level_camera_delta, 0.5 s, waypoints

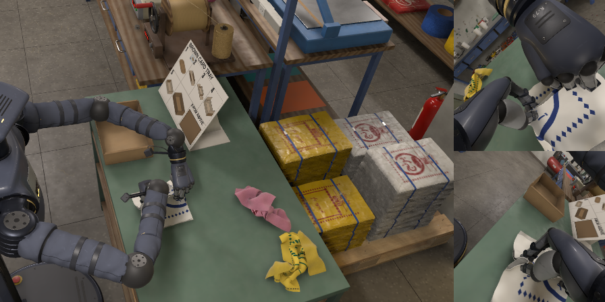R -145 1373 1038, 0 100 0, -36 0 93, 1, tips 15 32 125, 25 47 125, 7 49 126, -10 43 56, -22 41 51. L -34 1370 1081, 0 100 0, -36 0 93, 1, tips 16 -34 125, 25 -50 125, 9 -50 126, -10 -43 56, -22 -42 51. Base. Camera 2270, 8 72 69, 99 -11 0

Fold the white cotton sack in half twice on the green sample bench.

R486415473504479503499t502527490i495489496m498487493r500500500l500500500 L476416492501480502499t502474490i496510495m496513493r500500500l500500500 B500500500
